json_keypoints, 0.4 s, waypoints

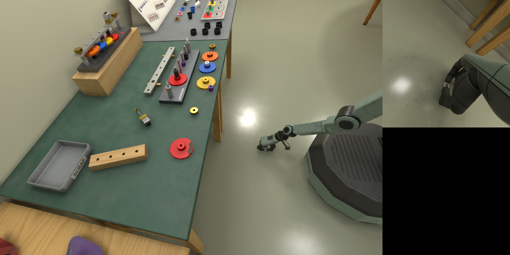R 524 -146 -2, 0 1 -100, 100 -1 0, 3, tips 22 39 128, 25 71 130, 8 52 80, -13 49 71. Base. Camera 735 661 1310, 23 -58 -78, -97 -19 -15
{"arm": {"points": [523.0, -146.7, 117.6, 511.9, -145.8, -2.4, 535.2, -146.0, -2.3], "thumb": [22.1, 38.9, 128.3], "index": [24.6, 70.6, 130.4], "middle": [8.1, 52.2, 79.7], "ring": [-13.5, 49.4, 71.0]}, "base": [0.0, 0.0, 0.000]}

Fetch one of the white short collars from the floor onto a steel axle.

{"arm": {"points": [523.2, -145.9, 129.6, 513.5, -145.9, 9.6, 533.5, -145.8, 9.6], "thumb": [22.7, 42.0, 127.4], "index": [25.1, 67.2, 129.3], "middle": [8.1, 52.7, 78.7], "ring": [-13.4, 49.4, 70.8]}, "base": [-0.5, 0.0, 0.000]}
